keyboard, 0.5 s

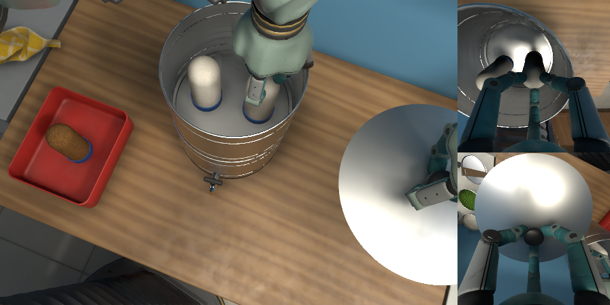R 237 433 77, 0 100 0, -84 0 54, 22, tips 0 -20 146, 17 11 146, -14 9 146. L 55 522 245, 0 100 0, 99 0 13, 26, tips 0 20 146, 18 -12 146, -19 -9 146. Camera 797, 1 97 25, 100 -1 0

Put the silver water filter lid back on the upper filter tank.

R> x14 L> e36 x15
